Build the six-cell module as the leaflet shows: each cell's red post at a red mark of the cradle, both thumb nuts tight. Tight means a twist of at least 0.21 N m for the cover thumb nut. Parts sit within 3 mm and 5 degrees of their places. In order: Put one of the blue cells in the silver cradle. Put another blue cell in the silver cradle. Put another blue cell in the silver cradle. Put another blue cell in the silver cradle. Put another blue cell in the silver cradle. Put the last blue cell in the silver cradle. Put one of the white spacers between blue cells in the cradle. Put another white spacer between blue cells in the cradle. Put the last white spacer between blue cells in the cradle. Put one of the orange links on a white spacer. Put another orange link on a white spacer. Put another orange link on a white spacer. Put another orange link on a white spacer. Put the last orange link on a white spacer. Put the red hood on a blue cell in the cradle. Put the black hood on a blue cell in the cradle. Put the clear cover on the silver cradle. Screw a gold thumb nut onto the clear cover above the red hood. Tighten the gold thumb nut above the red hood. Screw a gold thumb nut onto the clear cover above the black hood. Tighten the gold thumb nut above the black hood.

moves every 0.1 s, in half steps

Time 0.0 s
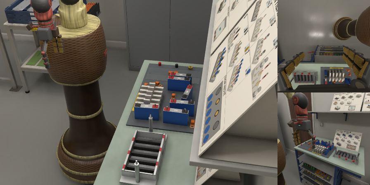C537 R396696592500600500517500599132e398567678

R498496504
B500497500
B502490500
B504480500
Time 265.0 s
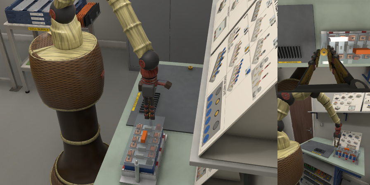C537 R506742545500600500471500404025e455599599

R500494500498566499510
R500494500498536499509
R500494500498514499500
hold
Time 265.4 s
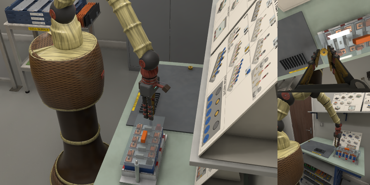C537 R506742545500600500450500414028e455599599

hold
hold
R497496503500496500500
R497496503500484500500
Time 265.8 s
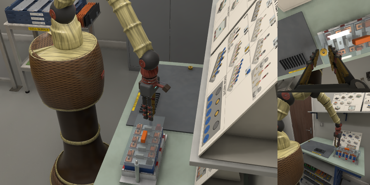C537 R506742544500600500452500412034e455599599

R497498503500464500500
R498498504500434500500
R499498502500406500500
R499496502500394500500
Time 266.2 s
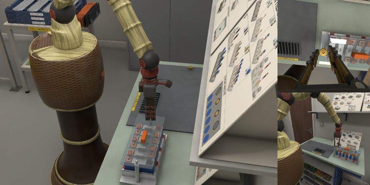C537 R506742544500600500502500400034e455599599

R498496504500392500500
R497496503500390500500
R497496503500390500500
R497496501500390500500
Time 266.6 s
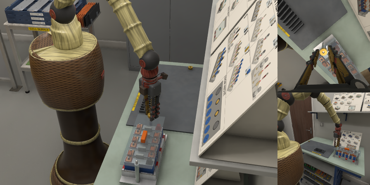C537 R506742545500600500572500430034e455599599

R499496502500392500500
R499496502500392500500
R498496504500390500500
R497496503500390500500
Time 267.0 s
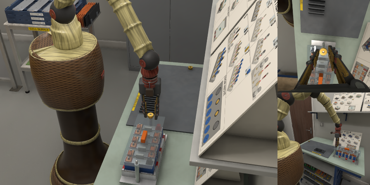C537 R506742545500600499600500501034e455599599

R497496503500390500500
R497496501500392500500
R499496502502392501500
R499496502502390501500
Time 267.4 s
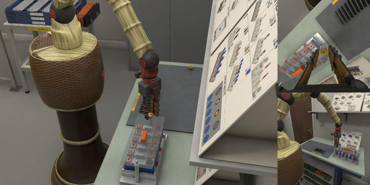C537 R506742545500600500570500571034e455599599

R499496502500390500500
R497496503500392500500
R498496504500392500500
R498496504500390500500
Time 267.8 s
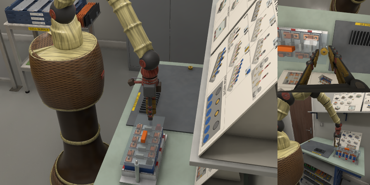C537 R506742545500600500500500600034e455599599

R498498504500390500500
R497496503500390500500
R497496501501392498500
R499496502501392498500
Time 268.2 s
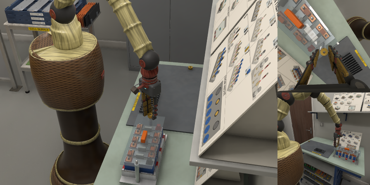C537 R506742545500600500430500571034e455599599

R499496502500390500500
R498496504500390500500
R498496504500394500500
R497496503500412500500
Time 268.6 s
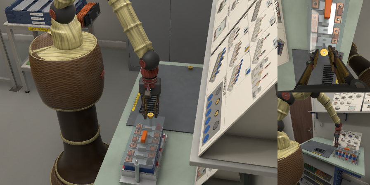C537 R506742545500600500400500502034e455599599

R497496501500436500500
R497496501500464500500
hold
R498496504
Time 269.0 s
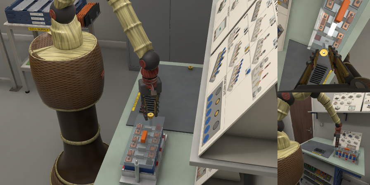C537 R506742544500600500402500480034e455599599

R498496504500502500481
hold
hold
hold
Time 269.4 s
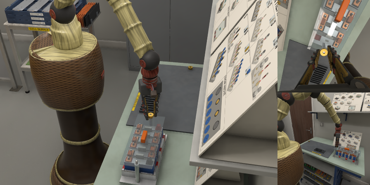C537 R506742545499600500402500481027e455599599

hold
hold
hold
hold
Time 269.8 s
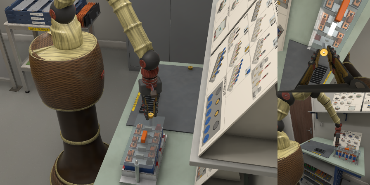C537 R506742545500600500402500481026e455599599

hold
hold
R498496504498516499500
R498496504498536499500
R499496502500566500500
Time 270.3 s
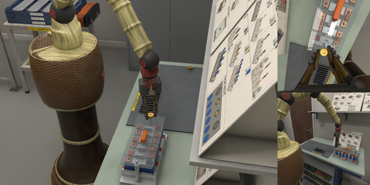C537 R506742545500600499400500493025e455599599

R499496502500590500500
R499496502500602500500
R499496502498604499500
R499496502498606499500
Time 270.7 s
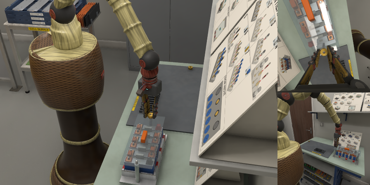C537 R506742545500600500418500557025e455599599

R499496502500606500500
R499496502500606500500
R499496502498606499500
R501496503498606499500
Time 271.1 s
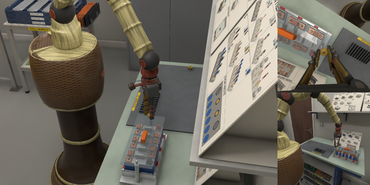C537 R506742545499600500480500598025e455599599

R501496503498604499500
R501496503499604497500
R501496503499606497500
R502496501498606499500
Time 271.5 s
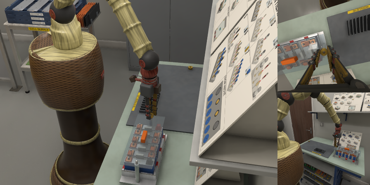C537 R506742545500600500552500585025e455599599

R502496501498606499500
R502496501498606499500
R502496501498606499500
R502496501498606499500
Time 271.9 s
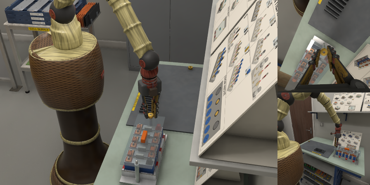C537 R506743545499600500596500526025e455599599

R502494501498606499500
R502494501498604499500
R502494501498602499500
R501494498498586499500
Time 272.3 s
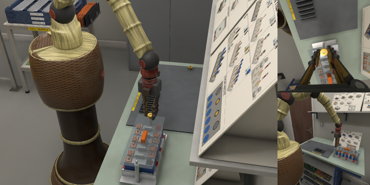C537 R506743545500600500589500454025e455599599

R501494498498568499500
R501494498498558499500
R501494498498556499500
R501494498498554499500
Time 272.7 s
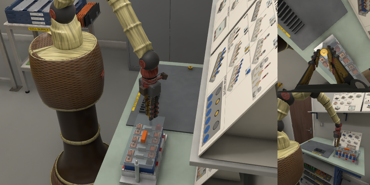C537 R506743545500600500560501420025e455599599

R501494498498554499500
R500494500498556499500
R500494500498558499500
R498494499498556499500
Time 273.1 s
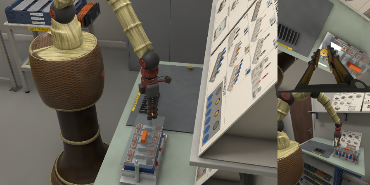C537 R506743545500600500525500403025e455599599

R498494499498552499500
R497494501498536499500
Re511502494
hold
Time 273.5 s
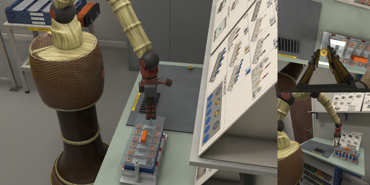C537 R506743545500600500501500400025e455599599

hold
R497494501499516502500
R497494501499530502500
R497494501500540500500
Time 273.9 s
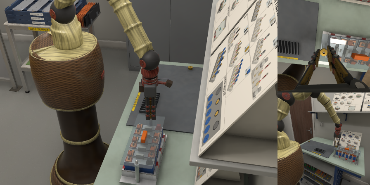C537 R506743545500600500492500400025e455599599

R496494500498538499500
R497494501498526499500
hold
hold
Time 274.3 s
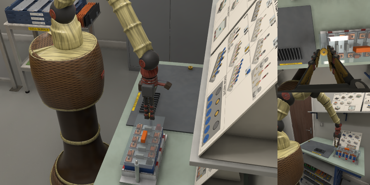C537 R506743545500600500474500403025e455599599

R500494500500500500515
hold
hold
hold
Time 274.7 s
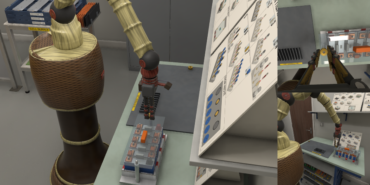C537 R506742545500600500474500404028e455599599

hold
R497498503
hold
hold
hold
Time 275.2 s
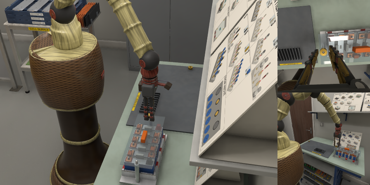C537 R506742545500600500474500403040e455599599

R498484504
R498470504
R499462502
R499464506500498500500
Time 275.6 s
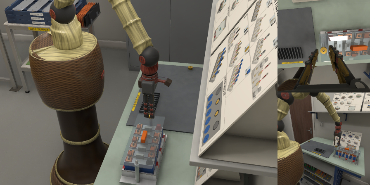C537 R506737545500600500474500403040e454596600

R507476523500490500500
R518488545500482500500
R532498577500468500500
R547496603500456500500
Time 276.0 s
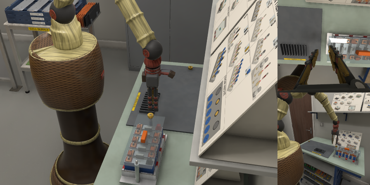C537 R511736556500600500491500400040e455593606

R551496623500448500500
R554494626500446500500
R554496626502446501500
R554496626503446499500
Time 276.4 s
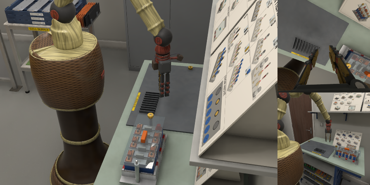C537 R523735581499600499529499404040e461590619

R553498628503446499500
R553496628503446499500
R553496628502444501500
R556496627503444499500
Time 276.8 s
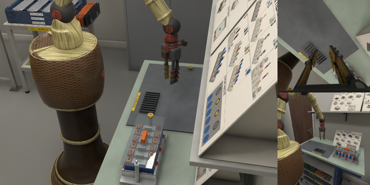C537 R534735608499600499563500423040e466590632

R556496627503446499500
R557496625503446499500
R557496625503444499500
R554498626503444499500
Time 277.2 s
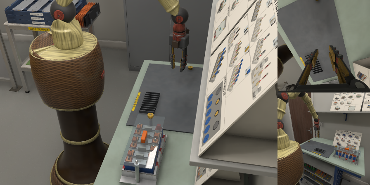C537 R546735634499600499588500453040e472591645

R557496625501446498500
R555498624503446499500
R556502622503446499500
R554512622503446499500
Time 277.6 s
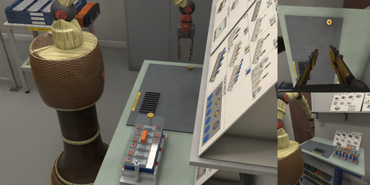C537 R558736660500600499599500490040e479596658

R554528617503448499500
R552550612503450499500
R540574594503458499500
R532586573501468498500
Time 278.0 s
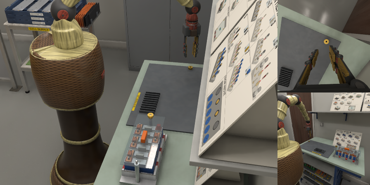C537 R568748682499600499597501523040e488608670

R517582540501480498500
R506570516
R500544500503498497500
R497522497
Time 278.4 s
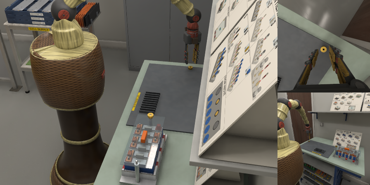C537 R570761686499600499596501529040e494619674

hold
hold
hold
hold
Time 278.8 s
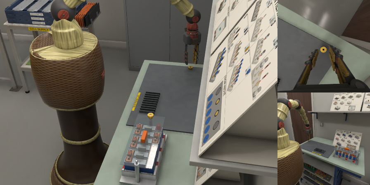C537 R570762686500600500596500529040e494620674

hold
R499496497
R498496495
R497496492
hold
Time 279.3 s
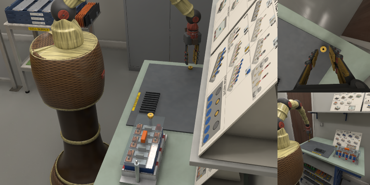C537 R570762686500600500596500529040e494620674

hold
hold
R497502501
R497510501
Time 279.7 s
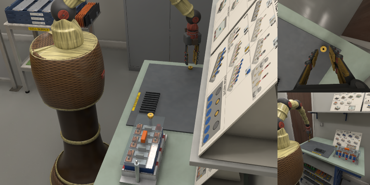C537 R570762686500600500596500529040e494620674

R496526498
R496538498
R495534498
R498518499
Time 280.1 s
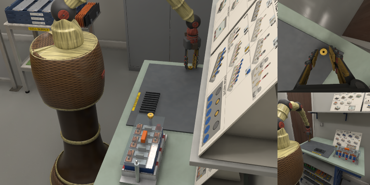C537 R570770686500600500596500529040e496625674

R499504497
R496500498
R496496498
R496496498500500500475
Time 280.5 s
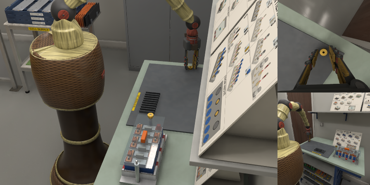C537 R570770686500600500596500529040e496626674

hold
hold
hold
hold
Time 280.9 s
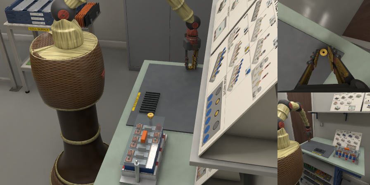C537 R570770686500600500596500529028e496626674

hold
hold
hold
hold
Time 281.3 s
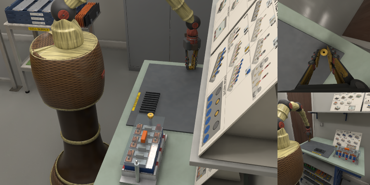C537 R570770686500600500596500529025e496626674

hold
R497484497
R496468494500498500500
R492434479500492500500
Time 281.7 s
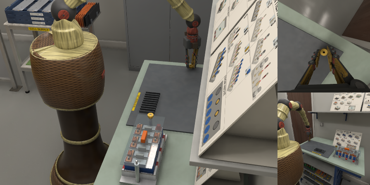C537 R569767685500600500595500530025e495624674

R482406462500484500500
R474386439500474500500
R465388419499468502500
R463394410501464503500
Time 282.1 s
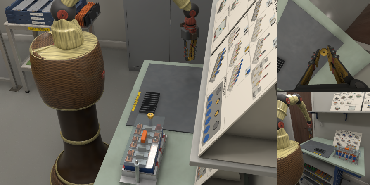C537 R564745672501600500588499547025e487607667

R465398406501462503500
R462402403499460502500
R460412397497458503500
R455436389498454504500
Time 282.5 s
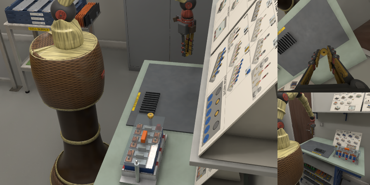C537 R557727652501600500571500571025e475592657

R452460381499450502500
R449482373499448502500
R448492368499446502500
R448498368499446502500
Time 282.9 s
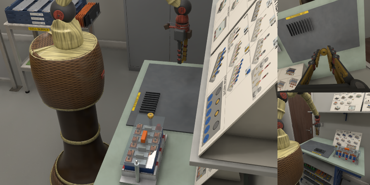C537 R547723626500600501540499592025e469587645

R450498369498446499500
R448498370497446501500
R446498369497446501500
R448498370497446501500
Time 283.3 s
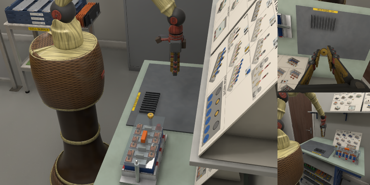C537 R537723599500600500503500600025e464586632

R448498370497446501500
R449498371499446502500
R449498371500446500500
R449498371498446499500
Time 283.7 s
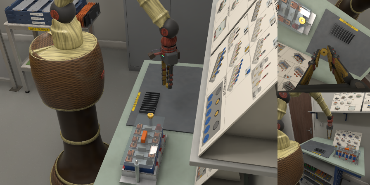C537 R527724572500600501465499594025e459588619

R447498372497446501500
R447496372497446501500
R449496373498446499500
R449498373498446499500
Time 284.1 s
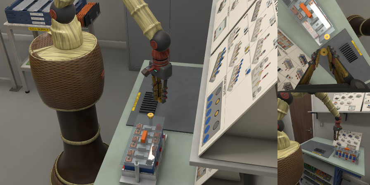C537 R516723546500600501432500574025e455592606

R449498373497446501500
R449498373497446501500
R451496372498446499500
R450498374498448499500
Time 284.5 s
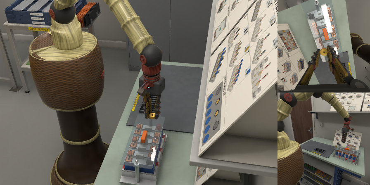C537 R506724519500600501410500543025e452599592

R449498373498448499500
R448498375498446499500
R450498375498446499500
R452496381497448501500
